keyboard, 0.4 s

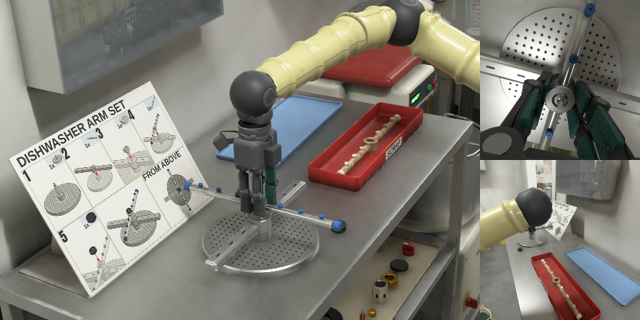R -8 802 1383, 0 100 0, 54 0 84, 32. Camera 906, -3 46 89, 100 6 0

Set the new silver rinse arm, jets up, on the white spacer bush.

> z17
